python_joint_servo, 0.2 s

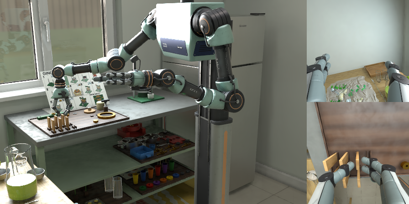R joints 35 30 45 25 -84 149, 543 -522 92, 0 1 -100, -98 -18 0, 16, tips 0 -17 146, 12 16 147, -12 16 147. L joints -14 8 132 -3 -23 91, 549 250 418, 100 -2 8, -1 -98 -18, 126, tips 0 75 145, 12 -74 147, -12 -74 147. Torso joints 897. Base. Camera 927 1384 650, -43 -86 -26, -89 45 -1
right.servo_j([0.610, 0.527, 0.781, 0.434, -1.467, 2.596])
right.gripper.move(0.016)
right.move_thumb(0.000, -0.017, 0.146)
right.move_index(0.012, 0.016, 0.147)
right.move_middle(-0.012, 0.016, 0.147)
left.servo_j([-0.252, 0.142, 2.304, -0.060, -0.395, 1.585])
left.gripper.move(0.126)
left.move_thumb(0.000, 0.075, 0.145)
left.move_index(0.012, -0.074, 0.147)
left.move_middle(-0.012, -0.074, 0.147)
torso.move(0.897)
base.move(0.000, 0.000, 0.000)

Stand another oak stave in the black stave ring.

right.servo_j([0.615, 0.521, 0.752, 0.428, -1.442, 2.589])
right.gripper.move(0.017)
